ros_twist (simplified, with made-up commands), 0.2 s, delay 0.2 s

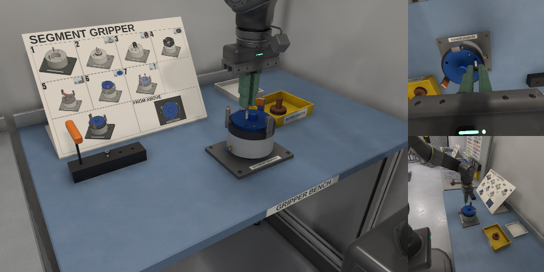R 453 143 163, 0 0 -100, 6 100 0, 9. Base. Camera -38 579 459, 72 -48 -51, -55 -84 1

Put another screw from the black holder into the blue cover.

twist: {linear: {x: -0.002, y: 0.000, z: -0.006}, angular: {x: 0.00, y: 0.00, z: 0.00}}
gripper: {position: 0.000}
cmd_vel: {linear: {x: 0.000, y: 0.000}, angular: {z: 0.00}}
